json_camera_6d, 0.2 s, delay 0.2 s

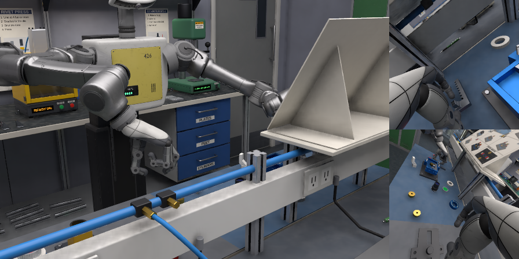R -95 106 941, 2 96 28, 99 -6 13, 20, tips 16 26 122, 17 76 123, 7 47 80, -11 43 71. L 390 116 1300, 2 96 28, -59 -21 78, 15, tips 16 -29 122, 18 -73 123, 7 -47 80, -11 -43 71. Camera 501, -2 -96 -27
{"right": {"position": [-0.095, 0.106, 0.941], "rotation": [-0.146, -0.273, 0.951, 0.989, -0.058, 0.135], "gripper": 0.020, "thumb": [0.016, 0.026, 0.122], "index": [0.017, 0.076, 0.123], "middle": [0.007, 0.047, 0.080], "ring": [-0.011, 0.043, 0.071]}, "left": {"position": [0.390, 0.116, 1.300], "rotation": [-0.806, 0.176, -0.566, -0.592, -0.213, 0.777], "gripper": 0.015, "thumb": [0.016, -0.029, 0.122], "index": [0.018, -0.073, 0.123], "middle": [0.007, -0.047, 0.080], "ring": [-0.011, -0.043, 0.071]}}

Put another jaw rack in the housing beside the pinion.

{"right": {"position": [-0.095, 0.106, 0.941], "rotation": [-0.146, -0.273, 0.951, 0.989, -0.058, 0.135], "gripper": 0.020, "thumb": [0.015, 0.025, 0.122], "index": [0.017, 0.076, 0.123], "middle": [0.007, 0.047, 0.080], "ring": [-0.011, 0.043, 0.071]}, "left": {"position": [0.391, 0.118, 1.301], "rotation": [-0.806, 0.175, -0.566, -0.592, -0.212, 0.777], "gripper": 0.007, "thumb": [0.017, -0.033, 0.122], "index": [0.018, -0.068, 0.123], "middle": [0.007, -0.047, 0.080], "ring": [-0.011, -0.043, 0.071]}}
